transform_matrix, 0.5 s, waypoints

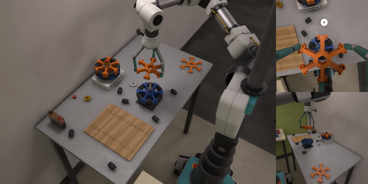R 462 -75 1043, 1 -1 -100, -69 -73 0, 131, tips 0 -70 200, 62 36 200, -64 37 200. Base. Camera 15 735 1931, 35 -55 -76, -84 -54 0
matrix: 0.726 -0.688 0.011 0.462 -0.688 -0.726 -0.005 -0.075 0.011 -0.004 -1.000 1.043; gripper: 0.131; thumb: 0.000 -0.070 0.200; index: 0.062 0.036 0.200; middle: -0.064 0.037 0.200
base: 0.000 0.000 0.000

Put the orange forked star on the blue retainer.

matrix: 0.850 -0.526 0.007 0.453 -0.526 -0.850 0.000 -0.066 0.006 -0.003 -1.000 0.927; gripper: 0.116; thumb: 0.000 -0.059 0.201; index: 0.047 0.027 0.201; middle: -0.049 0.029 0.202
